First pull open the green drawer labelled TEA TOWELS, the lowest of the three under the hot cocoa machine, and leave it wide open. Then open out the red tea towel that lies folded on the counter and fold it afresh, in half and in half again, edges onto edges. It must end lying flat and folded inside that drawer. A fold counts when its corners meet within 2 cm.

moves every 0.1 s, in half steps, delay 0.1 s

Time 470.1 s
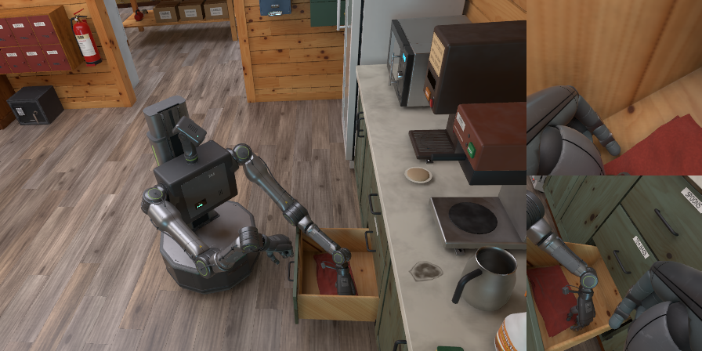C539 R486822512512599497582492557017t518531648i518580649m508552589r488548578l475547571e409830519 L555948540500600504496496600009t518463648i518424650m508448588r488452579l475453571e504871625

L497504515t500496500
L499504515t499496500i500505500
L499504515t499496500i500505500
L499504515t500496500i501505500
L497504515t500496500i501506500
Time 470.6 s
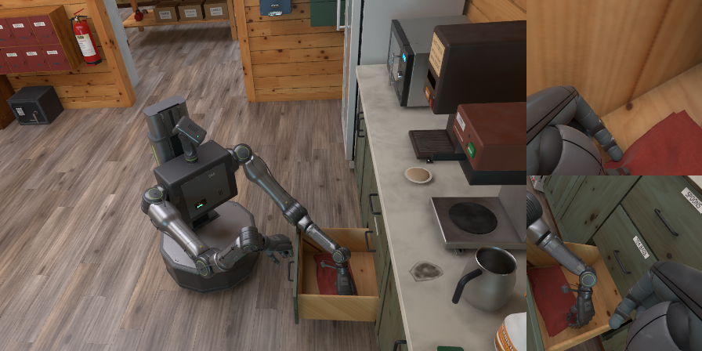C539 R486822512512599497582492557017t518531648i518580649m508552589r488548578l475547571e409830519 L555948542500600504496496600000t518457648i519432650m508448588r488452579l475453571e504872627

L497504515t500496500i501507500
L496504513t500496500i501508499
Lt500496500i501509498
L498502509t500495500
L497498507500500500500t500494499i500502499
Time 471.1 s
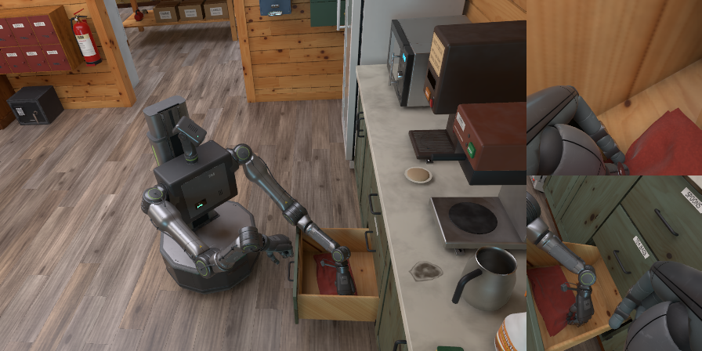C539 R486822512512599497582492557017t518531648i518580649m508552589r488548578l475547571e409830519 L555949543500600504496496600000t518454649i519437650m508448588r488452579l475453571e504874629

L497492507t500492498i501508498l500500499
L497486505t501484494i503517494m500500497r500500497l500500497
L498482502t502476491i504524490m500500496r500500496l501500497
Lt503475490i505526489l501499497
L500488500m500500496r500500496l501499497
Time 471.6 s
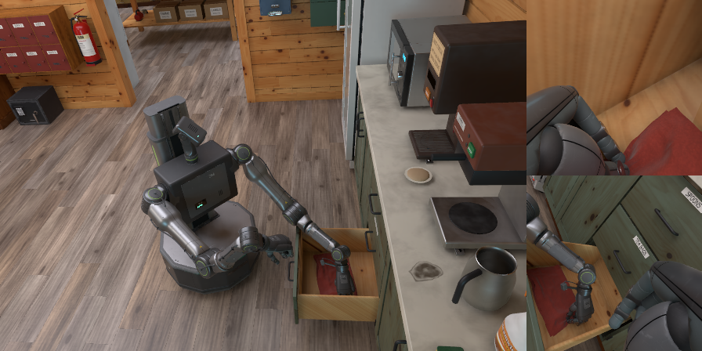C539 R486822512512599497582492557017t518531648i518580649m508552589r488548578l475547571e409830519 L555947544500600504496496600000t519453649i521438650m508448585r488452576l475453568e504875630

R498498502 Lm500500496l501499497
Lm500500496r500500497l500499497
Lm500500496r500499497l500499497
Lm500500496r500499497
L498496500i504525489l500500498
